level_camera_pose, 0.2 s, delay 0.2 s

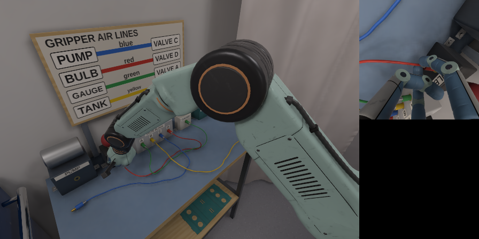R -245 517 471, -29 90 34, -59 -45 68, 15, tips 0 28 100, 9 3 146, -8 2 146. Base. Camera 564, -2 55 83, 100 3 0
R439629368471590534441455568015t500500500i500500500m500500500 B500500500

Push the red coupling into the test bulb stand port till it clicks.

R436628371471590534441456568001i487496493m513496493
